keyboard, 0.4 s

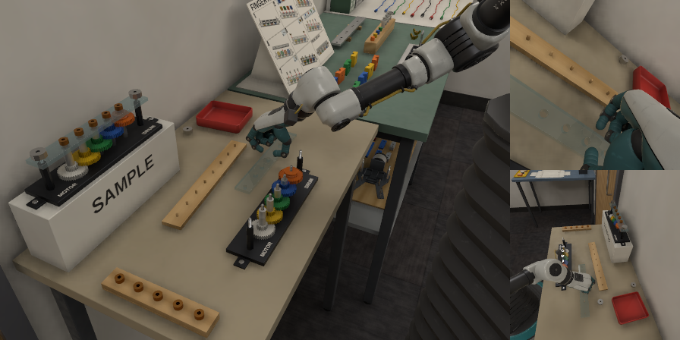R 34 593 870, 0 100 0, -89 0 45, 14, tips 18 27 106, 17 68 107, 7 43 74, -10 40 66, -21 39 60. Base. Camera 608, 0 59 81, 100 0 0

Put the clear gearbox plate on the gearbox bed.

> f3 z15 thumb -2 -9 2 index -1 10 0
